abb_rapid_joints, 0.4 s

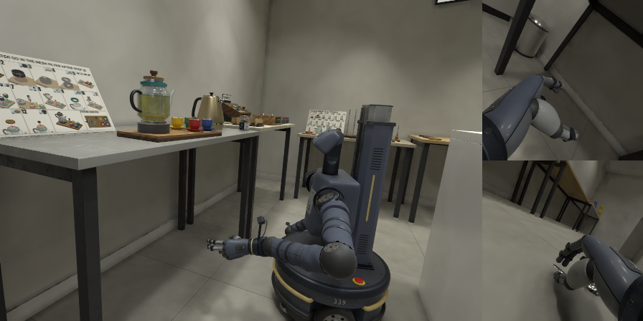R joints -27 33 10 64 -9 -105 152, -21 -645 30, -51 -40 -76, -76 -20 62, 16, tips 15 32 124, 23 63 125, 6 63 125, -10 40 66, -21 39 59. L joints 55 84 -87 136 152 47 6, 499 250 398, 66 -70 -26, -72 -69 1, 88, tips 15 5 124, 24 -98 126, 7 -99 125, -10 -40 66, -21 -39 59. Torso joints 76. Base. Camera 318 1240 931, 12 -97 -19, -99 -13 7
T_ROB_R: MoveAbsJ [-27.3,33.4,9.6,64.2,-8.7,-104.6,151.9], vmax, fine, tool0;
T_ROB_R: g_MoveTo 16.3;
T_ROB_R: Set_thumb [15.2,31.7,124.4];
T_ROB_R: Set_index [23.4,63.1,125.0];
T_ROB_R: Set_middle [6.4,62.9,125.1];
T_ROB_R: Set_ring [-10.0,40.1,66.0];
T_ROB_R: Set_little [-21.3,39.2,59.3];
T_ROB_L: MoveAbsJ [54.5,83.6,-86.9,135.9,152.3,46.8,5.8], vmax, fine, tool0;
T_ROB_L: g_MoveTo 88.3;
T_ROB_L: Set_thumb [14.8,4.7,123.9];
T_ROB_L: Set_index [23.8,-98.4,125.7];
T_ROB_L: Set_middle [6.6,-98.7,125.3];
T_ROB_L: Set_ring [-10.0,-39.8,66.5];
T_ROB_L: Set_little [-21.2,-39.0,59.2];
Set_torso [76.5];
Set_base [0.0,0.0,0.0];

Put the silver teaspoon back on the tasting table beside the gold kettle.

T_ROB_R: MoveAbsJ [-8.7,33.1,4.3,36.2,-13.1,-106.6,153.2], vmax, fine, tool0;
T_ROB_R: g_MoveTo 11.5;
T_ROB_R: Set_thumb [15.3,33.8,124.1];
T_ROB_R: Set_index [23.4,63.3,125.0];
T_ROB_R: Set_middle [6.4,61.0,125.1];
T_ROB_R: Set_ring [-9.9,41.0,66.0];
T_ROB_R: Set_little [-21.3,39.2,60.3];
T_ROB_L: MoveAbsJ [54.5,83.6,-87.0,135.9,152.2,46.8,5.8], vmax, fine, tool0;
T_ROB_L: g_MoveTo 88.5;
T_ROB_L: Set_thumb [14.9,5.6,124.6];
T_ROB_L: Set_index [23.7,-98.8,125.6];
T_ROB_L: Set_middle [6.6,-99.1,126.1];
T_ROB_L: Set_little [-20.8,-39.0,59.4];
